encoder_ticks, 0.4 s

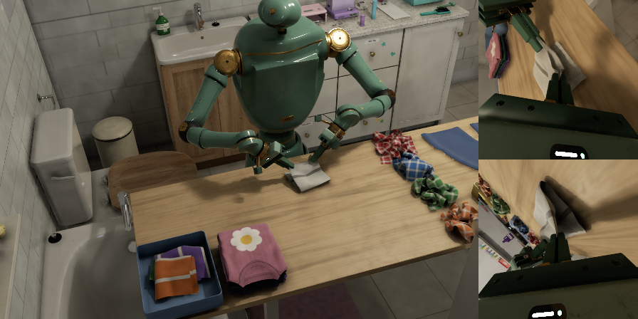R joints 49 44 -41 107 109 -77 90, 511 -115 59, 14 75 -65, -41 -55 -72, 3. L joints 57 30 -57 110 84 -68 -63, 500 -14 57, 21 -73 -64, -51 48 -71, 3. Torso joints 236. Base. Camera 1886 -603 1243, -77 17 -62, 26 96 -7
2607,2544,1586,3268,3284,1170,3073,3,2698,2392,1400,3299,2999,1276,1332,3,236,0,0,2048

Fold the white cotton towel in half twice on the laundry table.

2641,2542,1572,3212,3383,1157,3175,4,2683,2398,1436,3273,3070,1319,1395,4,236,0,0,2048
